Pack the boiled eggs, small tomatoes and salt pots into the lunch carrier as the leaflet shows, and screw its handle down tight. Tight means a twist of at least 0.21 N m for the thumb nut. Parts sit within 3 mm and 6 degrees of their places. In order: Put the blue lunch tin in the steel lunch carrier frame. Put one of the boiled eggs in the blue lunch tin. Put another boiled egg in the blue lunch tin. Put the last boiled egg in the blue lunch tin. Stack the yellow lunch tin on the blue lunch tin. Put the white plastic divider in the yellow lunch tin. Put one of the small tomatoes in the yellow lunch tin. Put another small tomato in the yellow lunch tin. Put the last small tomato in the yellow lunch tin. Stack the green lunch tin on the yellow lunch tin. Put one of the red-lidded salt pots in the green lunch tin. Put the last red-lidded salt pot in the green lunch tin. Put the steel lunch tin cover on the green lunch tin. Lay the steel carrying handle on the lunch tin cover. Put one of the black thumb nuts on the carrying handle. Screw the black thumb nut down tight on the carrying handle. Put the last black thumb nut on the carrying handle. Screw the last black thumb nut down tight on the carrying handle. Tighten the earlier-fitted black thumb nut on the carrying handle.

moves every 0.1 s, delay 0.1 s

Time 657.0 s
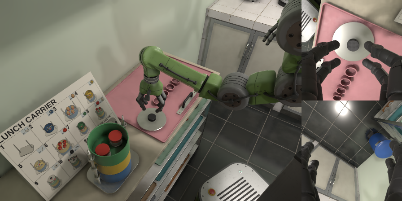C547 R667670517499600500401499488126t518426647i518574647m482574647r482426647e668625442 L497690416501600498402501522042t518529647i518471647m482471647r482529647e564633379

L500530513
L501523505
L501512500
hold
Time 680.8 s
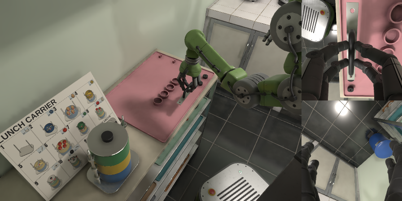C547 R667670517499600500401499488126t518426647i518574647m482574647r482426647e668626442 L539687445501600499417501555006t518510646i518489646m482489646r482511646e578632380

L459470484501501501500
L453477481
L451480480
L450481479
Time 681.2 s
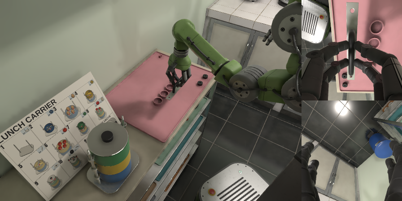C547 R667670517499600500401499488126t518426647i518574647m482574647r482426647e668626442 L523675439501600500417500556006t518510646i518489646m482489646r482511646e573626382

L451480479500500501500
L452480477
L453481475
L455481472
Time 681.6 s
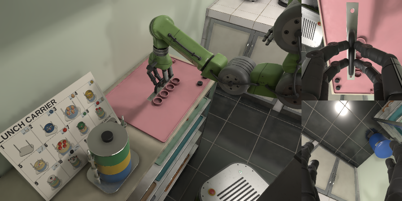C547 R667670517499600500401499488126t518426647i518574647m482574647r482426647e668626442 L503668430501600500417501556006t518510646i518489646m482489646r482511646e563620385

L457481468
L461481465
L463481463
L464482460
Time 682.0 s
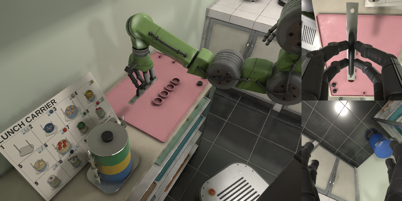C547 R667670517499600500401499488126t518426647i518574647m482574647r482426647e669626442 L485660418501600500417500556005t518510646i518489646m482489646r482511646e552614384

L466482457
L470482454
L474482452
L477482451
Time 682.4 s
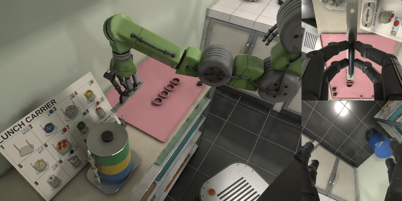C547 R667670517499600500401499488126t518426647i518574647m482574647r482426647e669626442 L471653400501600500417500556005t518510646i518489646m482489646r482511646e543608380

L479483451499501501500
L479483450
L478483450
L479482450
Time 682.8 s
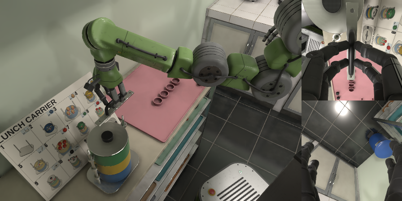C547 R667670517499600500401499488126t518426647i518574647m482574647r482426647e669626442 L461647380500600500418500557005t518510646i518489646m482489646r482511646e536601373

L480484452
L483492458
L487501466
L493510479
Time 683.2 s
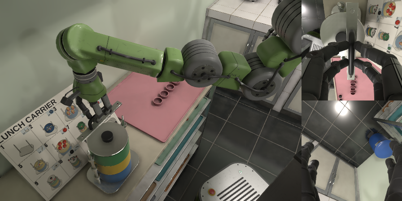C547 R667670517499600500401499488126t518426647i518574647m482574647r482426647e669626442 L452641360500600500418500557005t518510646i518489646m482489646r482510646e527595365

L498514491
L502510499
hold
L502499501
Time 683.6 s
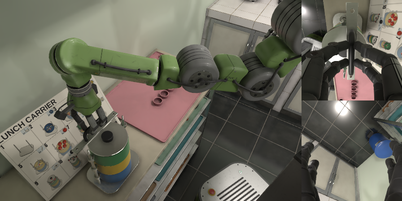C547 R667670517499600500401499488126t518426647i518574647m482574647r482426647e669626442 L450646354500600500418500557005t518510646i518489646m482489646r482510646e526597362

hold
L502499499
L506499499
L510499500
